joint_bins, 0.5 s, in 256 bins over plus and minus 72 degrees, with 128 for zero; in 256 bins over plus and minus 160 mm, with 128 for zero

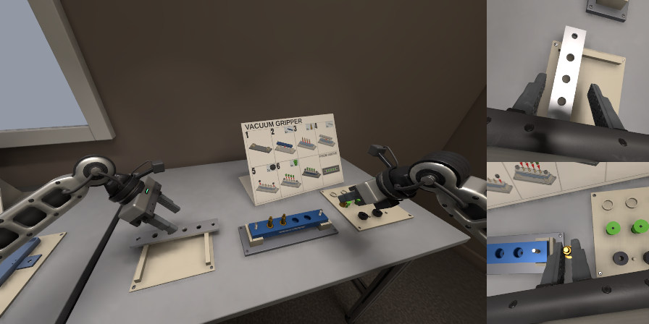R joints 10 59 6 121 -117 82 10, 451 -345 109, 58 16 -80, 28 -96 1, 11. L joints 50 46 -43 104 -93 84 -38, 455 145 81, 8 -54 -84, -99 -13 0, 59. Torso joints 396. Base. Camera 130 -10 434, 86 -10 -50, -11 -99 0

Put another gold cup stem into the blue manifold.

155 111 93 140 120 138 133 0 128 128 128 128 128 128 128 137 128 128 128 128
